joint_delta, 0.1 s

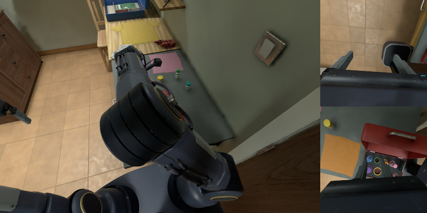R joints -74 55 -70 93 14 67 79, 454 -83 1042, 9 -29 -95, -95 -30 0, 32. L joints 20 15 -6 82 -17 75 -23, 418 460 1073, 0 0 -100, 0 -100 0, 110. Torso joints 530. Base. Head -15 55. Camera 42 -16 1533, 55 -15 -82, -26 -97 0

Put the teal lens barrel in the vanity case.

R546463509512473451410520 B500500500
